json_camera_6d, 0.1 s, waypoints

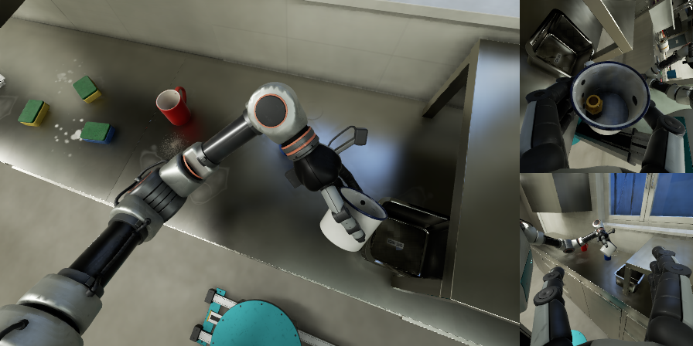R 272 414 129, -30 -85 43, 94 -35 -3, 126, tips 0 -75 145, 23 74 147, 0 74 147, -23 74 147. L 165 75 444, 61 77 19, -21 38 -90, 74, tips 0 49 145, 23 -39 146, 0 -42 147, -23 -41 146. Camera 712, -11 -35 -93
{"right": {"position": [0.272, 0.414, 0.129], "rotation": [-0.180, -0.397, -0.900, 0.937, -0.349, -0.034], "gripper": 0.126, "thumb": [0.000, -0.075, 0.145], "index": [0.023, 0.074, 0.147], "middle": [0.000, 0.074, 0.147], "ring": [-0.023, 0.074, 0.147]}, "left": {"position": [0.165, 0.075, 0.444], "rotation": [0.764, -0.510, -0.396, -0.210, 0.383, -0.899], "gripper": 0.074, "thumb": [0.000, 0.049, 0.145], "index": [0.023, -0.039, 0.146], "middle": [0.000, -0.042, 0.147], "ring": [-0.023, -0.041, 0.146]}}

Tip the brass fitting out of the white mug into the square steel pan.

{"right": {"position": [0.273, 0.414, 0.129], "rotation": [-0.180, -0.397, -0.900, 0.937, -0.349, -0.033], "gripper": 0.126, "thumb": [0.000, -0.075, 0.145], "index": [0.023, 0.074, 0.147], "middle": [0.000, 0.074, 0.147], "ring": [-0.023, 0.074, 0.147]}, "left": {"position": [0.189, 0.095, 0.443], "rotation": [0.811, -0.515, -0.279, -0.156, 0.270, -0.950], "gripper": 0.059, "thumb": [0.000, 0.027, 0.143], "index": [0.023, -0.028, 0.145], "middle": [0.000, -0.026, 0.145], "ring": [-0.023, -0.027, 0.145]}}
